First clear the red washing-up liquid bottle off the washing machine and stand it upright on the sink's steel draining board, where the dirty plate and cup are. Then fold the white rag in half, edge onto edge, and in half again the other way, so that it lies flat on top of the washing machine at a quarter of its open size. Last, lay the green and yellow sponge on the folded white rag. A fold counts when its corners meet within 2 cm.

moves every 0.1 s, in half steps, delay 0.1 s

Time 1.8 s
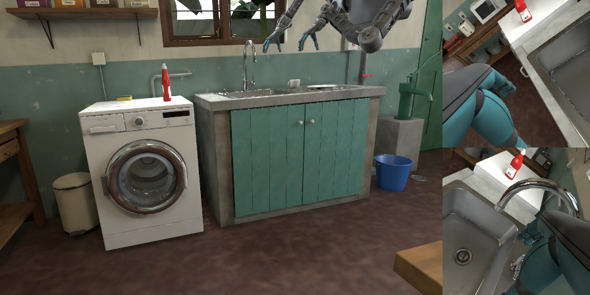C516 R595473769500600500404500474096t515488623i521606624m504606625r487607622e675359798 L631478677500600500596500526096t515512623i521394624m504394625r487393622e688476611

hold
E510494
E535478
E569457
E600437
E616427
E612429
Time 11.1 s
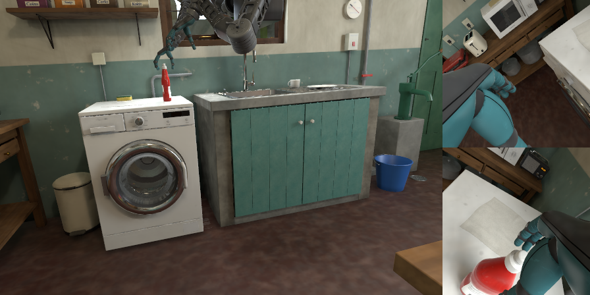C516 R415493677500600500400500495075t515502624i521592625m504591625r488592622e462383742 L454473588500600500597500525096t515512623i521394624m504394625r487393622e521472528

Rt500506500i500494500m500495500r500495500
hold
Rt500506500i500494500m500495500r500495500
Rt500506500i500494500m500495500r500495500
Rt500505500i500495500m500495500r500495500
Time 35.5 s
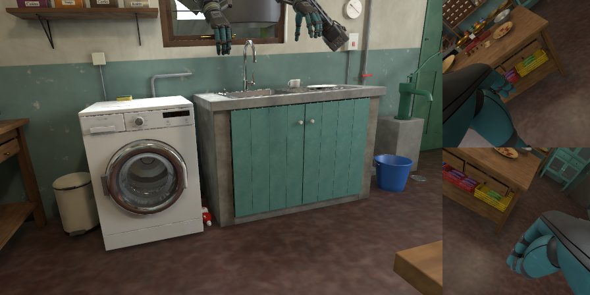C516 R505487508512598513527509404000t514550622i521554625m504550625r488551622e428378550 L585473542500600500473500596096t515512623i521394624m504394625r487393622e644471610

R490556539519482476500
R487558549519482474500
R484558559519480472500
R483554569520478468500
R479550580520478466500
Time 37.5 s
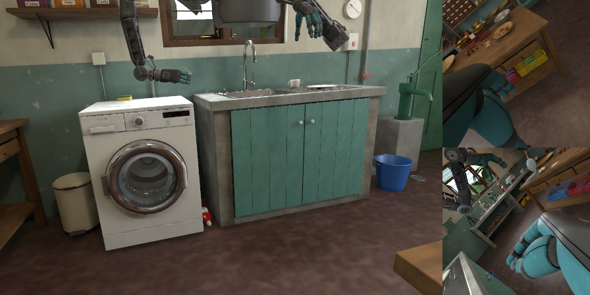C516 R453507605569521569570504429000t514550622i521554625m504550625r488551622e403412577 L585473542500600500473500596096t515512623i521394624m504394625r487393622e644471610

R432476569515498492500
R443476558515500494500
R452476551513500495500
R461478540511500495500
R471482531509500495500
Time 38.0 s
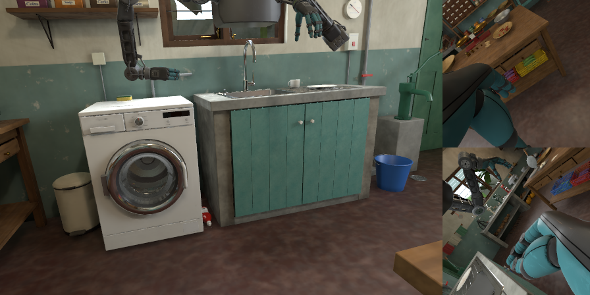C516 R439500620570509571570508429000t514550622i521554625m504550625r488551622e402414581 L585473542500600500473500596096t515512623i521394624m504394625r487393622e644471610

R482488522506500497500
R491494513
R496498504
hold
hold
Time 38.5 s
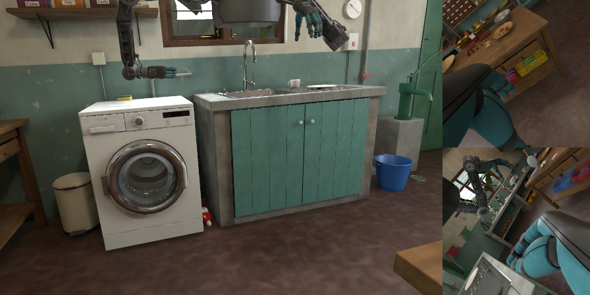C516 R436498623570506571570509430000t514550622i521554625m504550625r488551622e402414582 L585473542500600500473500596096t515512623i521394624m504394625r487393622e644471610

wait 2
R500498500 L500502500
Re503502492 L500506500e500506500
L500510500
Re503506486 L500514500e500516500
Re506508483 L500516500e500518498
Re506510479 L500520500e500524498
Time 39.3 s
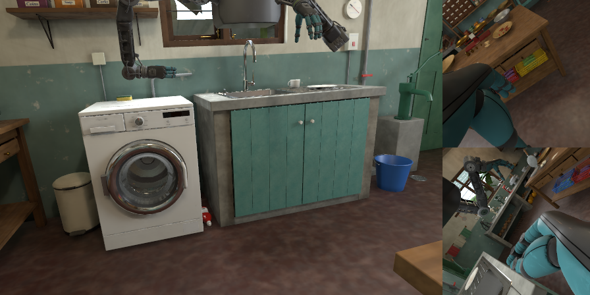C516 R436498623570506571570509430000t514550622i521554625m504550625r488551622e403415579 L585476542500600500473500596096t515512623i521394624m504394625r487393622e644473611

Re506508479 L500520500e500522500
Re509510477 L500526500e500526500
Re509512475 L500528500e500530500
Re511514473 L500532500e500532500
R500498500e513516471 L500532500e500534500
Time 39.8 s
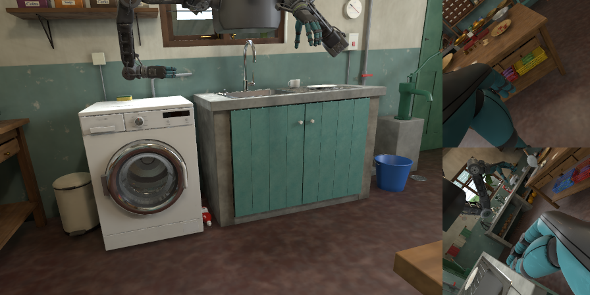C516 R436498623570506571570509429000t514550622i521554625m504550625r488551622e405418573 L585482542500600500473500596096t515512623i521394624m504394625r487393622e644480610

Re513518469 L500536500e500536500
Re515520469 L500538500e500540500
Re517522470 L500540500e500542500
Re517522472 L500542500e500542500
Re517522474 L500544500e502542500
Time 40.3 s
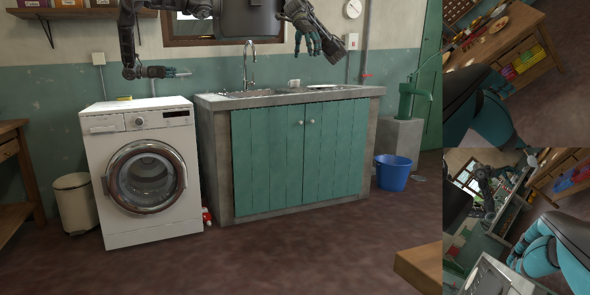C516 R436498623570506571570509430000t514550622i521554625m504550625r488551622e409423565 L585492542500600500473500596096t515512623i521394624m504394625r487393622e644490611

Re517524474 L500546500e502544500
Re519526474 L500546500e500546500
Re519526474 L500546500e500546502
Re519526476 L500548500e502544504
Re518526478 L500550500e502544504
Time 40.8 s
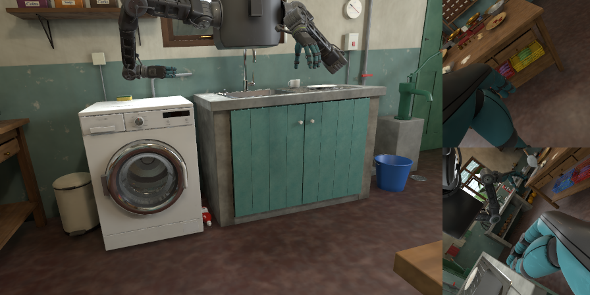C516 R436498623570506571570509429000t514550622i521554625m504550625r488551622e414429558 L585504542500600500473500596096t515512623i521394624m504394625r487393622e644502611

Re518526480 L500550500e502544504
Re518526480 L500544500e500544502
Re518526482 L500542500e500542500
Re518528482 L500540500e500542498
Re518528484 L500544500e500544500
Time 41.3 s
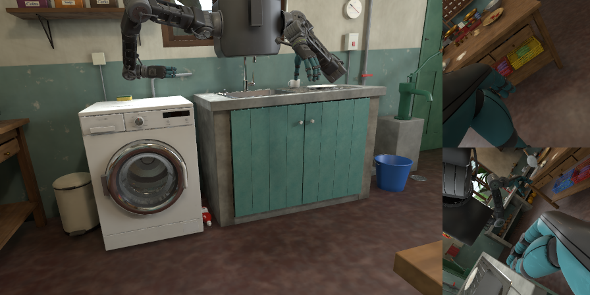C516 R436498623570506571570509430000t514550622i521554625m504550625r488551622e419436553 L585516542500600500473500596096t515512623i521394624m504394625r487393622e644513611

Re518528484 L500544500e500544500
Re518530484 L500544500e500544500
Re518530484 L500542500e500542500
Re518528486 L500542500e500542500
Re517528488 L500540500e500542500
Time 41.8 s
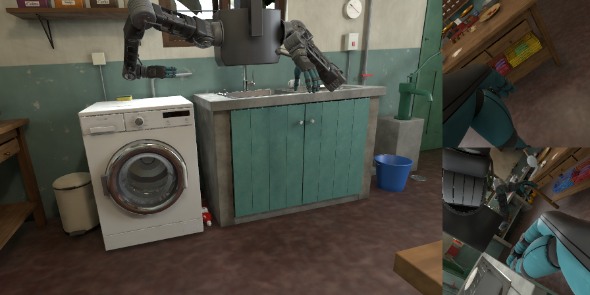C516 R436498623570506571570509430000t514550622i521554625m504550625r488551622e424443549 L585527542500600500473500596096t515512623i521394624m504394625r487393622e644524611

Re517530488 L500540500e500542498
Re517530488 L500536500e500542496
Re517532490 L500536500e499542494
R500502500e515530490 L500532500e499542494
Re513526491 L500530500e498536496
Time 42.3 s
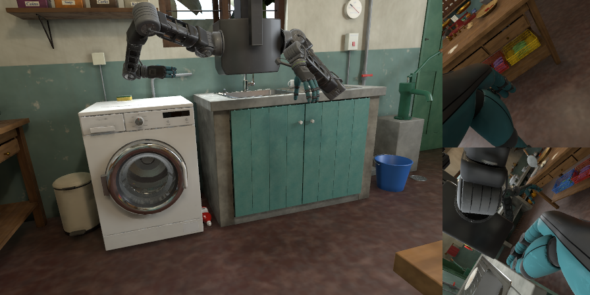C516 R436498623570506571570509429000t514550622i521554625m504550625r488551622e428451546 L585537542500600500473500596096t515512623i521394624m504394625r487393622e644535610

Re511522493 L500526500e500528500
Re509518495 L500524500e500524502
Re506516497 L500522500e500522502
Re506514497 L500520500e500518500
L500516500
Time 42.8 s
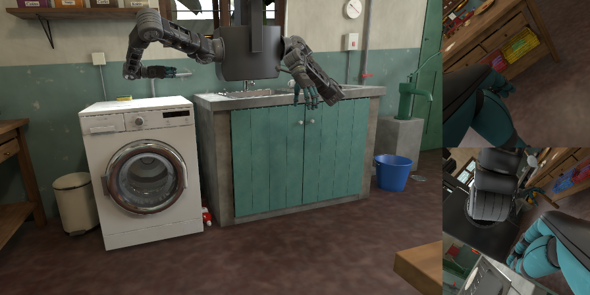C516 R436498623570506571570509429000t514550622i521554625m504550625r488551622e431455545 L585543542500600500473500596096t515512623i521394624m504394625r487393622e644541610

Re504508498 L500512500e502512500
R500502498 L500508500
L500506500
R500500500
hold
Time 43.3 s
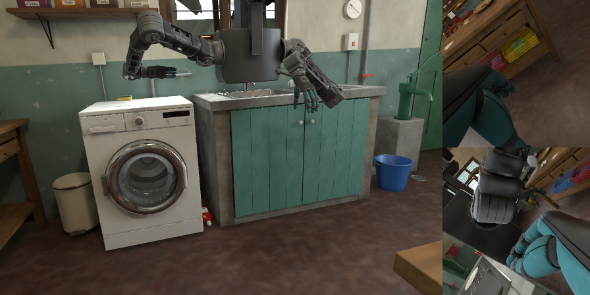C516 R436498622570506571570509430000t514550622i521554625m504550625r488551622e431456544 L585546542500600500473500596096t515512623i521394624m504394625r487393622e644543610

hold
hold
hold
B500500496
B500500491
B500500490
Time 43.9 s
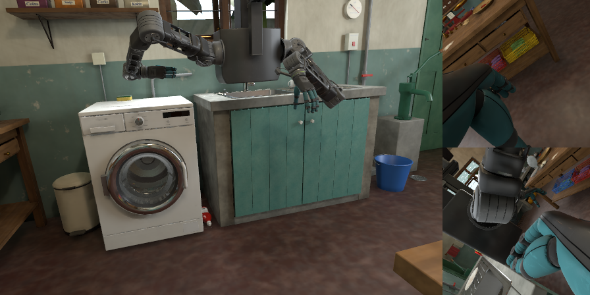C516 R436498624571506570570509429000t514550622i521554625m504550625r488551622e430456546 L584546541500600500474500596096t515512623i521394624m504394625r487393622e644543609

hold
hold
hold
hold
hold
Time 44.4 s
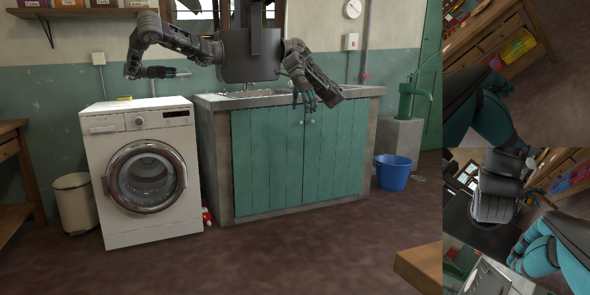C516 R436498625572506569569509428000t514550622i521554625m504550625r488551622e429456547 L583546541500600500475500597096t515512623i521394624m504394625r487393622e644543608

hold
R500498500 L500504500
Re504508498 L500510500e500510500
Re508514497 L500518500e500520498
Re510522495 L500526500e500528498
Re512524495 L500530500e500532500
Re512528495 L500536500e500538500
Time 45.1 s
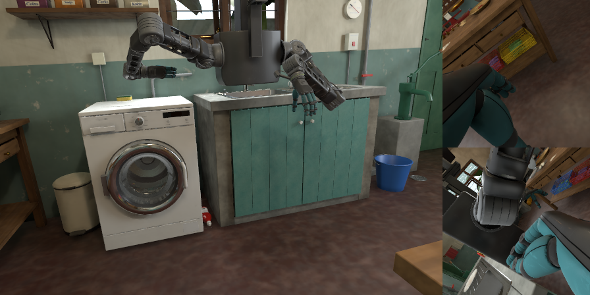C516 R436498625572506569569509428000t514550622i521554625m504550625r488551622e431460546 L583550541500600500475500597096t515512623i521394624m504394625r487393622e644548608

Re514530495 L500540500e500542500
Re514532495 L500542500e500542500
Re512532495 L500540500e500540500
Re512530495 L500538500e500538500
R500500500e510526497 L500534500e500536500
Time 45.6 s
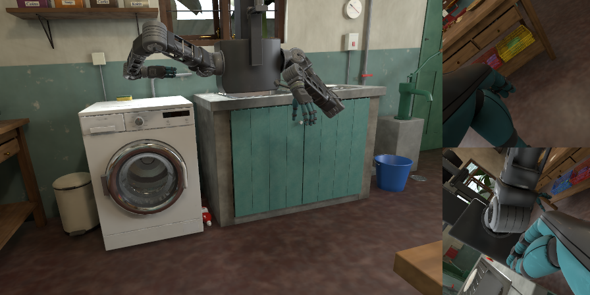C516 R436498625572506569569509428000t514550622i521554625m504550625r488551622e435468544 L583560541500600500475500597096t515512623i521394624m504394625r487393622e644558608

Re508522499 L500530500e500530500
R500502500e506518499 L500522500e500522500
L500514500
hold
hold
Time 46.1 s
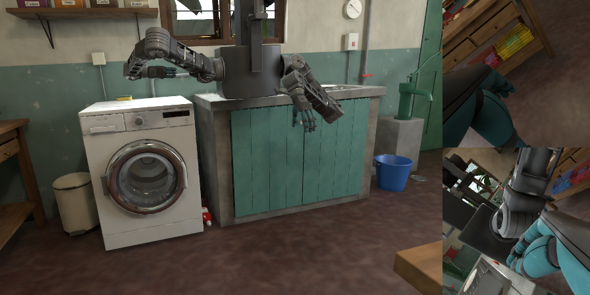C516 R436498625572506569569509428000t514550622i521554625m504550625r488551622e436471544 L583566541500600500475500597096t515512623i521394624m504394625r487393622e644563608

L500502500
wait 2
L500502500
R500506500e500508500 L500506500e500510498
R500514500e500516500 L500514500e500516498
R500514500 L500514500
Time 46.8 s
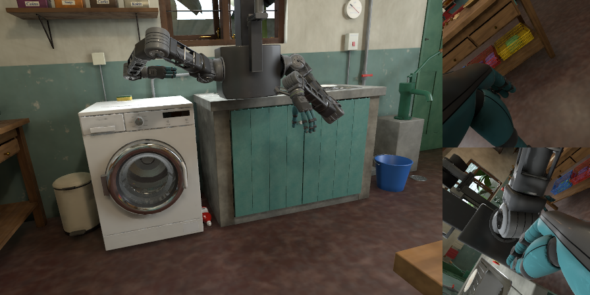C516 R436499625572506569569509428000t514550622i521554625m504550625r488551622e436473544 L583567541500600500475500597096t515512623i521394624m504394625r487393622e644565608

hold
hold
hold
hold
R500502500e502506500 L500502500e498506498
R500504500 L500504500
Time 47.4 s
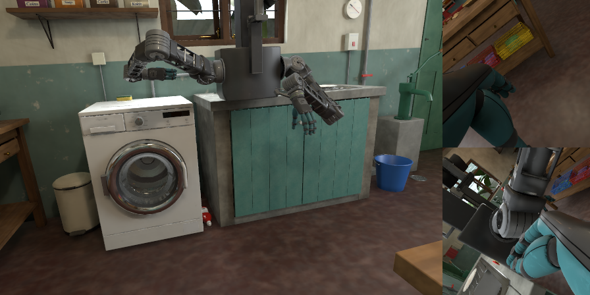C516 R436500625572506569569509428000t514550622i521554625m504550625r488551622e436474544 L583569541500600500475500597096t515512623i521394624m504394625r487393622e644565609

hold
L500500500
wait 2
R500502500 L500502500
R500504500e500504500 L500504500e500506498
R500504500
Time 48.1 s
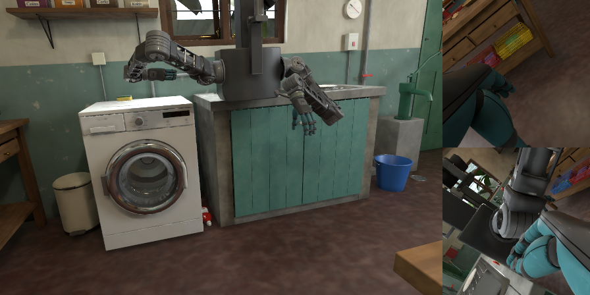C516 R436501625572506569569509428000t514550622i521554625m504550625r488551622e436474544 L583570541500600500475500597096t515512623i521394624m504394625r487393622e644566609

hold
hold
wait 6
L500502500
R500502500
R500504500 L500504500
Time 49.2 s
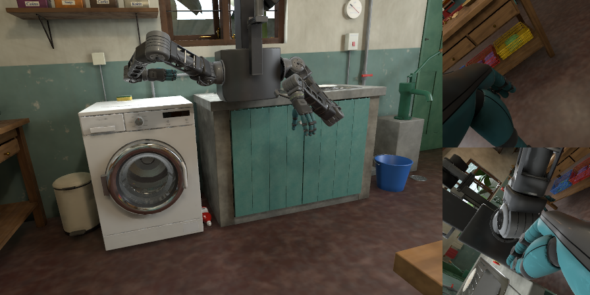C516 R436501625572506569569509428000t514550622i521554625m504550625r488551622e436475544 L583570541500600500475500597096t515512623i521394624m504394625r487393622e644567608

hold
hold
hold
hold
Re500506500 Le500504498
R500502500 L500502500
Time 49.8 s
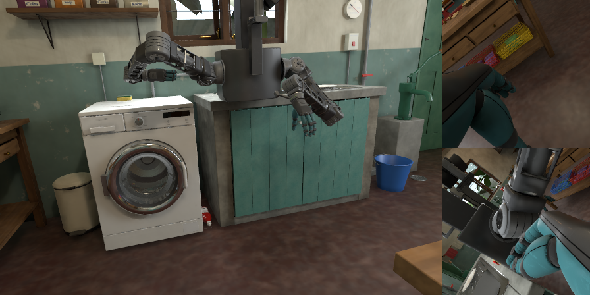C516 R436502625572506569569509428000t514550622i521554625m504550625r488551622e436475544 L583570541500600500475500597096t515512623i521394624m504394625r487393622e644567609

hold
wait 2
R500502500 L500502500
R500504500 L500504500
Re500504500 Le500506498
hold
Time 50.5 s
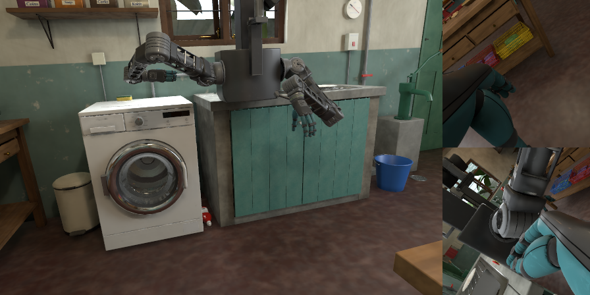C516 R436503625572506569569509428000t514550622i521554625m504550625r488551622e436476544 L583571541500600500474500597096t515512623i521394624m504394625r487393622e644568609

hold
L500498500
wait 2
L500502500
R500502500
L500502500
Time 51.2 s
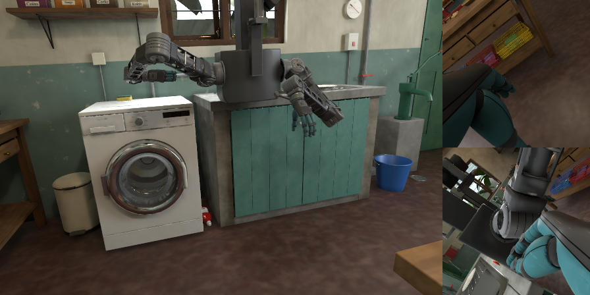C516 R436503625572506569569509428000t514550622i521554625m504550625r488551622e436476544 L583571541500600500475500597096t515512623i521394624m504394625r487393622e644568608

hold
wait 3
R500502500 L500502500
R500504500 L500504500
hold
hold
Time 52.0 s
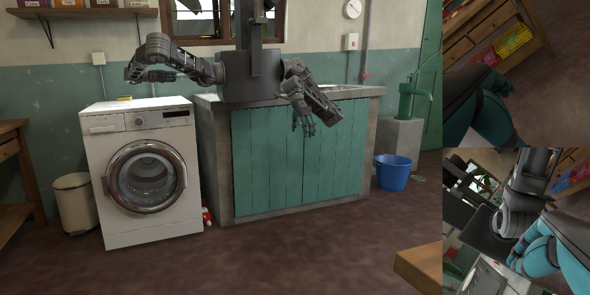C516 R436503625572506569569509428000t514550622i521554625m504550625r488551622e436476544 L583572541500600500475500597096t515512623i521394624m504394625r487393622e644568609

hold
Re502504500 Le500504496
R500502500
L500502500
hold
hold
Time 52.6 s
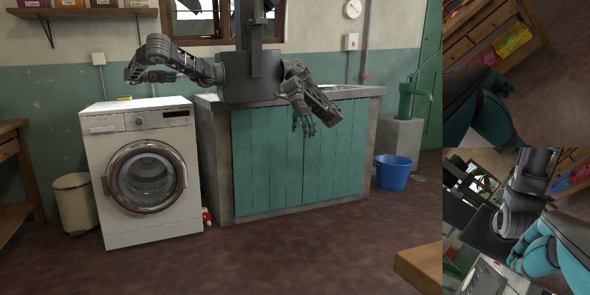C516 R436504625572506569569509428000t514550622i521554625m504550625r488551622e436477544 L583572541500600500475500597096t515512623i521394624m504394625r487393622e644569608

hold
hold
R500502500 L500502500
R500504500
hold
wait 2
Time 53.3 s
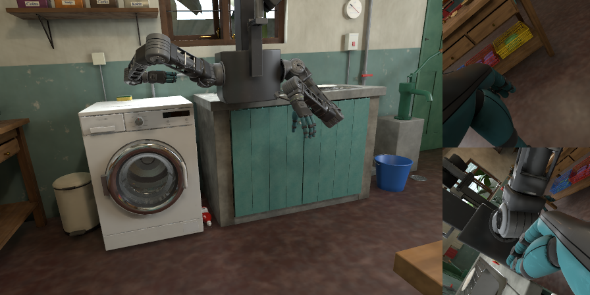C516 R436504625572506569569509428000t514550622i521554625m504550625r488551622e436477544 L583572541500600500475500597096t515512623i521394624m504394625r487393622e644569609

Re502506500 L500502500e498506498
R500502500
L500502500
hold
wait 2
R505540486488502503500t505523486i498483492m501494496r500503500e502466518 L497524514508498505500
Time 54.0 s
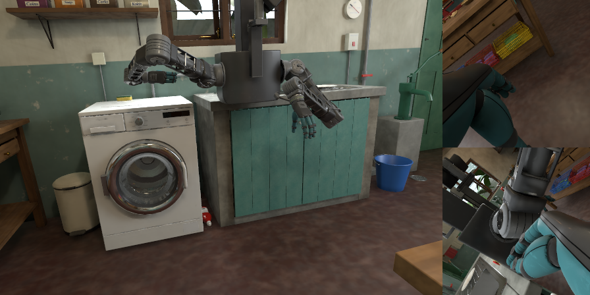C516 R436504625572506569569509428000t514550622i521554625m504550625r488551622e436478544 L583573541500600500475500597096t515512623i521394624m504394625r487393622e644570608

R509578471474504504500t502499499i499502499m500509501r499513501e501438536 L491546529515498509500
R514594457467504505500t501472503i500523501m500526501r500523501e499442538 L485558537519498514500
R514588449467504505500t501464504i500525501m500531502r500524500e497450538 L481554534519498514500
R517580445467504507500t500465502i499522500m500520500r501516499 L481554532521496514500
R519572443465506507500i499512499m500511499r500511499 L481554532521496514500
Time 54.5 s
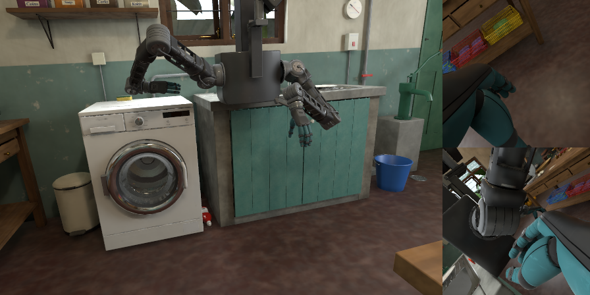C516 R439524615573524564567494426039t515523625i522576627m504578626r487576623e436465553 L580584549491599514474484595096t515512623i521394624m504394625r487393622e642574617

R517564441465506507500r500507499 L485556535519496514500
R517558437467506505500 L489560535519498512500
R518552431472508504500e491474529 L487560535519498512500
R521546425476512502500t500499500e479462554 L483558535519498514500
R525540418478514502500e471456576 L483558535519496514500
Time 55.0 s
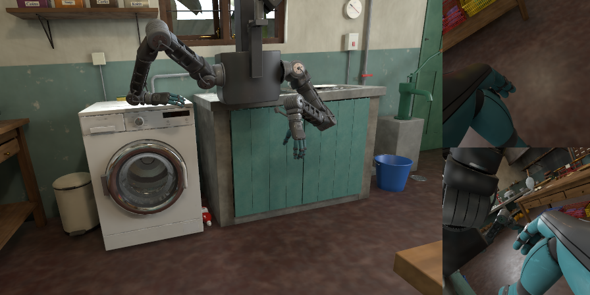C516 R444541598575542551563477426059t515510624i521584626m504584625r487585621e434459560 L576599558479593530474465590096t515512623i521394624m504394625r487393622e641578627

R530536412478514500500e472466574 L483560535519496514500
R530530408478514500500e472476570 L483560535519496512500
R530522408478516500500 L483560533519498512500
R528512408480516498500 L483558533519498514500
R530508408482514496500 L485558535519496514500
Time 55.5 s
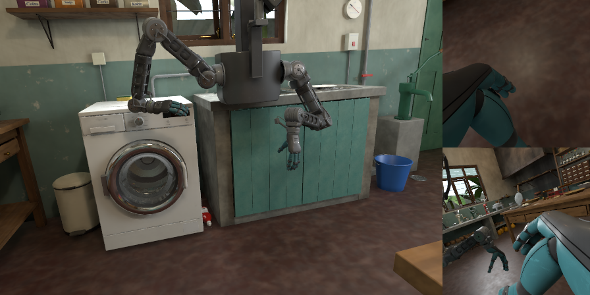C516 R451549574580550532554462425060t515509624i521584626m504584625r487585621e428454573 L571614568468583545477447581096t515512623i521394624m504394625r487393622e638580635

R532506408487512493500 L487560537519496514500
R536504411487512491500 L487562537519498514500
R538500411489512491500 L485560535519498512500
R538498411489512491500 L485558535519496512500
R536498411489512489500e480524498 L485558537519496514500
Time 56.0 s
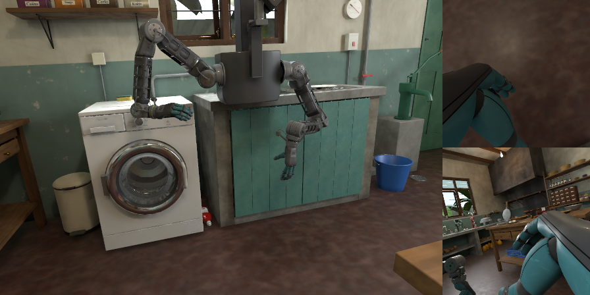C516 R460549550586547519544450425060t515509624i521584626m504584625r487585621e423458576 L567629577458570558482431570096t515512623i521394624m504394625r487393622e636581642

R535500415489512489500 L485558537519498514500
R537502415493510491500 L485558535519498514500
R540504413497510494500e479534488 L485558533519496512500
R540504411499510494500 L485558533519496512500
R538504409499510494500 L483558535519498514500
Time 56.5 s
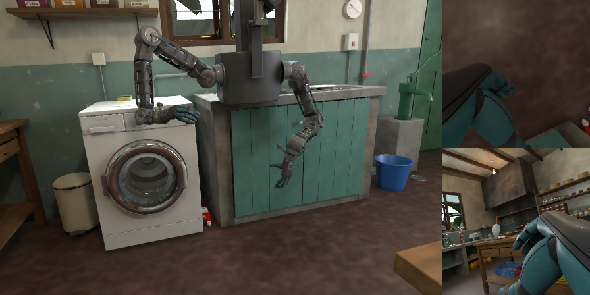C516 R470549527591541508533442425060t515509624i521584626m504584625r487585621e417466573 L562644587449553567489418556096t515512623i521394624m504394625r487393622e632582645

R532506408499508494500e479552482 L481560534519498514500
R530506408497508494500 L481562534519496512500
R526508406497512494500 L483560535519496512500
R524510406499516494500e479566484 L487558537519496512500
R520516407500518496500 L489558539519496512500
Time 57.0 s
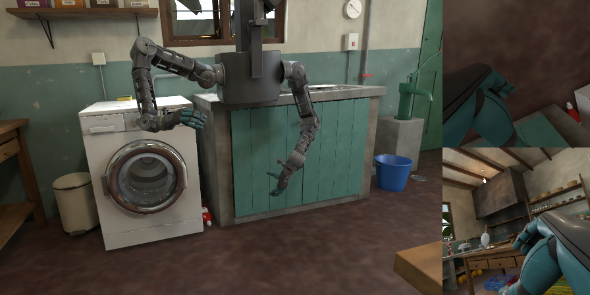C516 R478549502594535500523439424060t515509624i521584626m504584625r487585621e412482569 L557659596442534574498409541096t515512623i521394624m504394625r487393622e625585645

R518520411498520496500e492564475 L489560537519496514500
R516522411498520496500e503558468 L485560535519498514500
R514524409498520498500e516548455 L481560534519498512500
R510530405498520498500 L479560534517498512500
R510532413498520498500 L481554532517496512500
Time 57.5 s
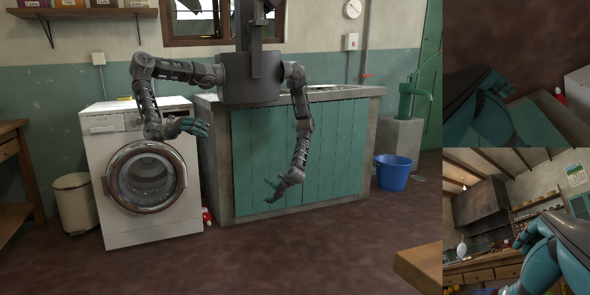C516 R483553478594531485508437423060t515509624i521584626m504584625r487585621e414495559 L553673606437514576508403524096t515512623i521394624m504394625r487393622e616588640

R509526447500514498500 L490534521
R504514480 L497512508
hold
L500500504500500500500
L500500500
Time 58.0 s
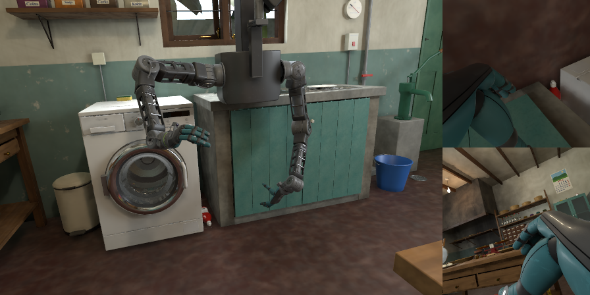C516 R484557468593529478501437422060t515509624i521584626m504584625r487585621e417498554 L551679610436506576512402518096t515512623i521394624m504394625r487393622e612588637

hold
hold
hold
R494504501502500502500
R484506503502500504500
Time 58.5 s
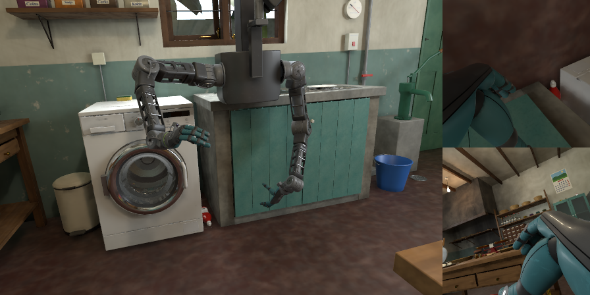C516 R484557468593529478501437422060t515509624i521584626m504584625r487585621e417497554 L551679610435506576512402518096t515512623i521394624m504394625r487393622e612588637

R474510504503502506500
R465512505503504508500e480506524
R459518508505504510500e473512534
R453524512507506513500
R447530513509506513500e468518545
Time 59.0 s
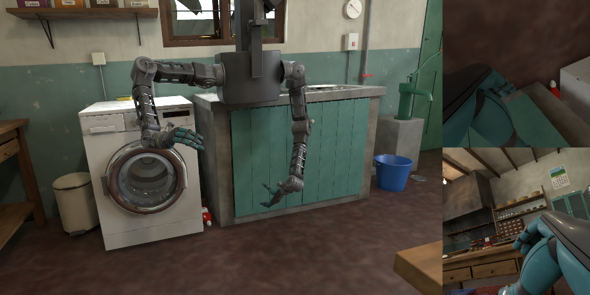C516 R476561470590537477504440420060t515509624i521584626m504584625r487585621e412499561 L551679610435506576512402518096t515512623i521394624m504394625r487393622e612589637

R442538515509508515500
R438548519511510515500e467532553
R440554521513512515500e469540558
R442564525515512515500e471550562
R448574526515514515500e477558560
